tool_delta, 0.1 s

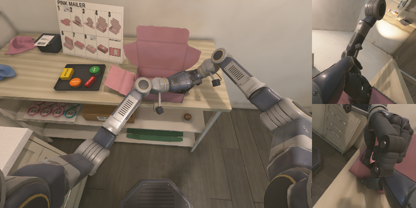R 148 574 472, -3 100 0, -100 -3 6, 6, tips 15 49 123, 22 70 125, 4 70 124, -13 69 121, -28 70 109. L 164 493 433, 63 66 41, -75 66 7, 30, tips 14 -17 108, 15 -80 110, 7 -44 74, -9 -40 66, -21 -39 59. Base. Head 0 55. Camera 595, 0 82 57, 100 0 0

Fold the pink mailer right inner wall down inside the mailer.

R499500500500500500494t500505498i500496499m500498499r500499500l500500500 L504507510500501500505t501505502i500500500m500500500r500500500l500500500 B500500500
